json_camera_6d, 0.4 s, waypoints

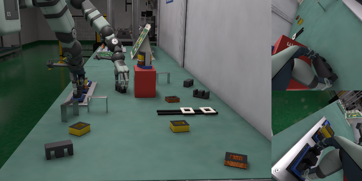R -237 -2 1125, 3 97 26, -3 -26 97, 63, tips 12 2 105, 20 77 106, 5 78 105, -9 36 46. L -71 -25 1291, -1 97 26, -47 -23 85, 66, tips 13 -1 104, 20 -80 106, 5 -81 105, -9 -34 56. Base. Camera 342, 1 -97 -26
{"right": {"position": [-0.237, -0.002, 1.125], "rotation": [-0.999, 0.037, -0.023, -0.032, -0.257, 0.966], "gripper": 0.063, "thumb": [0.012, 0.002, 0.105], "index": [0.020, 0.077, 0.106], "middle": [0.005, 0.078, 0.105], "ring": [-0.009, 0.036, 0.046]}, "left": {"position": [-0.071, -0.025, 1.291], "rotation": [-0.883, 0.110, -0.456, -0.469, -0.234, 0.852], "gripper": 0.066, "thumb": [0.013, -0.001, 0.104], "index": [0.020, -0.080, 0.106], "middle": [0.005, -0.081, 0.105], "ring": [-0.009, -0.034, 0.056]}, "base": [0.000, 0.000, 0.000]}

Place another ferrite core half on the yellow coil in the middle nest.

{"right": {"position": [-0.237, -0.008, 1.123], "rotation": [-0.999, 0.037, -0.022, -0.031, -0.255, 0.966], "gripper": 0.074, "thumb": [0.012, -0.005, 0.104], "index": [0.020, 0.083, 0.106], "middle": [0.005, 0.086, 0.105], "ring": [-0.009, 0.036, 0.048]}, "left": {"position": [-0.071, -0.023, 1.292], "rotation": [-0.885, 0.115, -0.451, -0.465, -0.232, 0.854], "gripper": 0.046, "thumb": [0.013, -0.019, 0.104], "index": [0.019, -0.073, 0.107], "middle": [0.005, -0.074, 0.106], "ring": [-0.009, -0.034, 0.054]}, "base": [0.000, 0.000, 0.000]}
